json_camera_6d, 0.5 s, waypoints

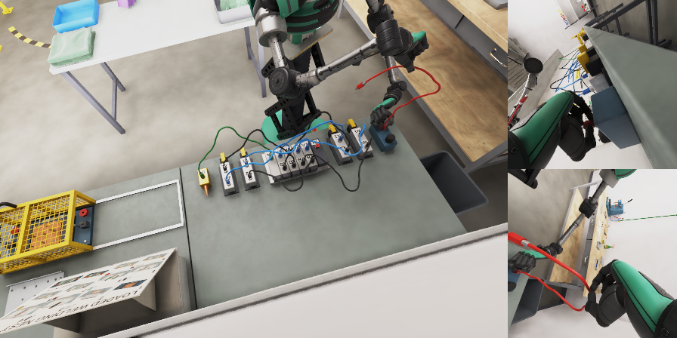R 492 -316 748, 71 48 51, 30 -87 40, 0, tips 17 38 108, 19 53 109, 7 46 62, -10 43 56, -22 42 51. L 573 -180 1068, 8 94 -33, 100 -6 8, 1, tips 10 -35 106, 18 -57 108, 7 -45 62, -11 -43 56, -22 -41 51. Base. Camera 992, -9 -45 -89
{"right": {"position": [0.492, -0.316, 0.748], "rotation": [-0.634, 0.135, 0.762, 0.298, -0.866, 0.402], "gripper": 0.000, "thumb": [0.017, 0.038, 0.108], "index": [0.019, 0.053, 0.109], "middle": [0.007, 0.046, 0.062], "ring": [-0.010, 0.043, 0.056], "little": [-0.022, 0.042, 0.051]}, "left": {"position": [0.573, -0.180, 1.068], "rotation": [-0.054, 0.330, 0.942, 0.995, -0.057, 0.077], "gripper": 0.001, "thumb": [0.010, -0.035, 0.106], "index": [0.018, -0.057, 0.108], "middle": [0.007, -0.045, 0.062], "ring": [-0.011, -0.043, 0.056], "little": [-0.022, -0.041, 0.051]}, "base": [0.000, 0.000, 0.000]}

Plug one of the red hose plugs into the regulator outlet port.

{"right": {"position": [0.493, -0.314, 0.747], "rotation": [-0.634, 0.134, 0.761, 0.298, -0.866, 0.401], "gripper": 0.000, "thumb": [0.018, 0.048, 0.102], "index": [0.021, 0.043, 0.103], "middle": [0.007, 0.046, 0.062], "ring": [-0.011, 0.043, 0.056], "little": [-0.021, 0.042, 0.050]}, "left": {"position": [0.574, -0.174, 1.079], "rotation": [-0.051, 0.317, 0.947, 0.995, -0.065, 0.075], "gripper": 0.000, "thumb": [0.018, -0.049, 0.098], "index": [0.022, -0.041, 0.098], "middle": [0.007, -0.045, 0.062], "ring": [-0.010, -0.042, 0.056], "little": [-0.021, -0.041, 0.052]}, "base": [0.000, 0.000, 0.000]}
